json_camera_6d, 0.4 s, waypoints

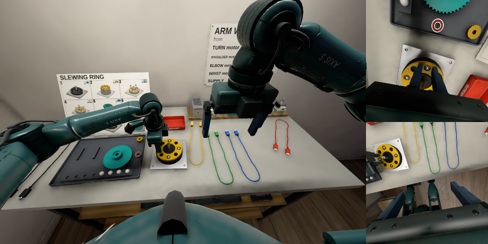R 116 23 314, 0 75 66, 100 -4 4, 110. L -101 105 523, 0 75 66, -9 -66 75, 23. Base. Camera 480, 0 -75 -66
{"right": {"position": [0.116, 0.023, 0.314], "rotation": [-0.055, -0.661, 0.749, 0.998, -0.037, 0.041], "gripper": 0.110}, "left": {"position": [-0.101, 0.105, 0.523], "rotation": [-0.996, 0.062, -0.071, -0.094, -0.656, 0.749], "gripper": 0.023}, "base": [0.000, 0.000, 0.000]}

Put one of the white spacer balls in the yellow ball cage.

{"right": {"position": [0.116, 0.023, 0.314], "rotation": [-0.055, -0.661, 0.749, 0.998, -0.037, 0.042], "gripper": 0.110}, "left": {"position": [-0.127, 0.096, 0.488], "rotation": [-0.996, 0.062, -0.071, -0.094, -0.657, 0.748], "gripper": 0.023}, "base": [0.000, 0.000, 0.000]}
